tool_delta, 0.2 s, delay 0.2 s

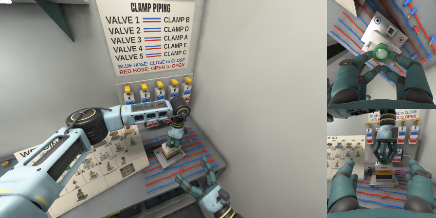R 112 467 204, -51 -7 86, 86 0 51, 112, tips 19 -66 131, 19 66 131, -19 66 131, -19 -66 131. L 57 485 339, -1 100 -1, 40 1 92, 29, tips 19 22 130, 19 -23 131, -19 -5 130, -19 5 130. Base. Camera 1478, 0 62 78, 100 0 0

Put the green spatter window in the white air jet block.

R500500500500500500500t500500500i500500500m500500500r500500500 L500499502500500500486t500486496i500524491m500518490r500482490 B500500500
